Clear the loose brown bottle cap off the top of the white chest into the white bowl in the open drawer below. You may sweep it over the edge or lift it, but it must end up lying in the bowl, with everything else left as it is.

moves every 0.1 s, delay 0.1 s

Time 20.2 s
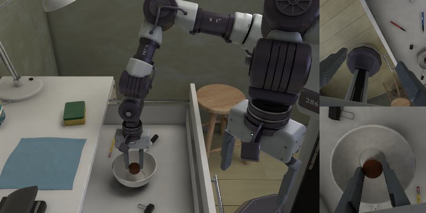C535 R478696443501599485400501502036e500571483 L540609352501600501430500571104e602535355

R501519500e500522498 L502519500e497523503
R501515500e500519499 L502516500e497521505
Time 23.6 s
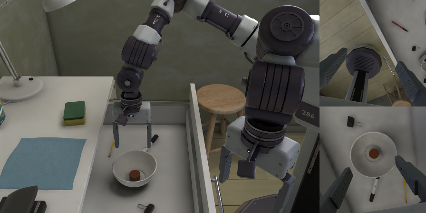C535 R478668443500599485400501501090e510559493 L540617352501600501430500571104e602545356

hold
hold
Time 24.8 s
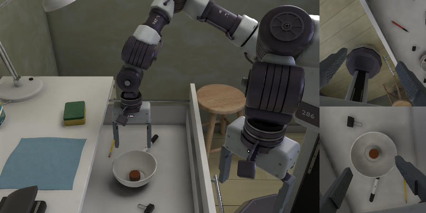C535 R478668443500599485400501501090e510559493 L540617352501600501430500571104e602545356

hold
hold
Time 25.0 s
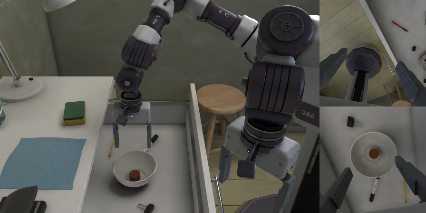C535 R478668443500599485400501501090e510559493 L540617352501600501430500571104e602545356

hold
hold
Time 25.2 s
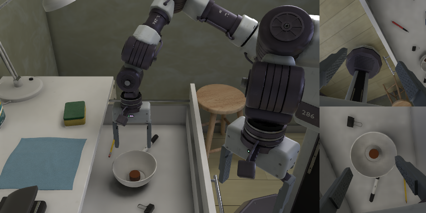C535 R478668443500599485400501501090e510559493 L540617352501600501430500571104e602545356

hold
hold
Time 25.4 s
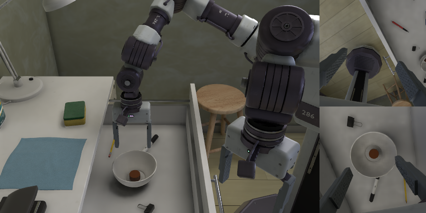C535 R478668443500599485400501501090e510559493 L540617352501600501430500571104e602545356

hold
hold
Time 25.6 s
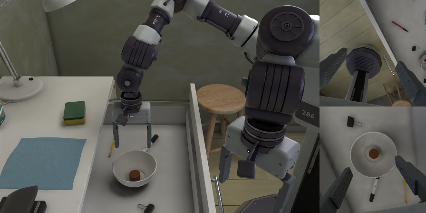C535 R478668443500599485400501501090e510559493 L540617352501600501430500571104e602545356

hold
hold
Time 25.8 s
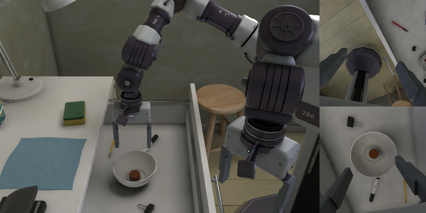C535 R478668443500599485400501501090e510559493 L540617352501600501430500571104e602545356

hold
hold
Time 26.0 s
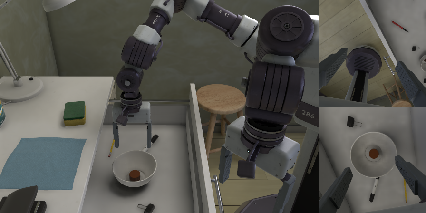C535 R478668443500599485400501501090e510559493 L540617352501600501430500571104e602545356

hold
hold
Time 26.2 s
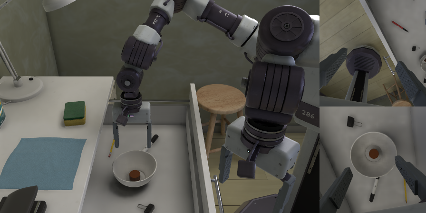C535 R478668443500599485400501501090e510559493 L540617352501600501430500571104e602545356

hold
hold
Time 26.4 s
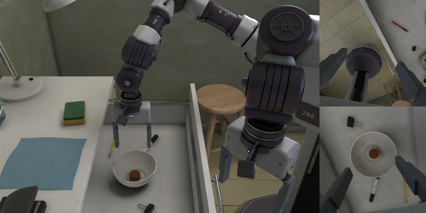C535 R478668443500599485400501501090e510559493 L540617352501600501430500571104e602545356

hold
hold
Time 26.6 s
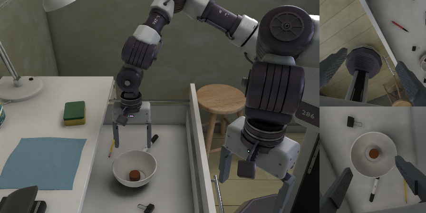C535 R478668443500599485400501501090e510559493 L540617352501600501430500571104e602545356

hold
hold
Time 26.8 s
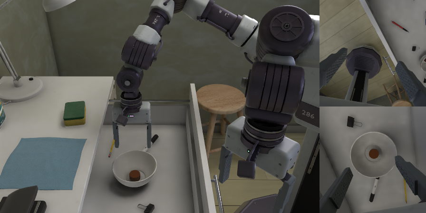C535 R478668443500599485400501501090e510559493 L540617352501600501430500571104e602545356

hold
hold
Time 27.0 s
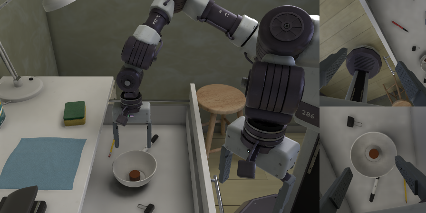C535 R478668443500599485400501501090e510559493 L540617352501600501430500571104e602545356

hold
hold
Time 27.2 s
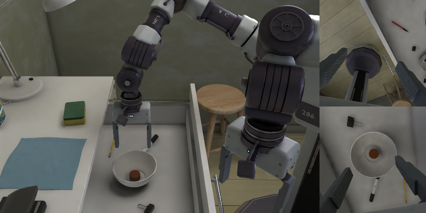C535 R478668443500599485400501501090e510559493 L540617352501600501430500571104e602545356

done
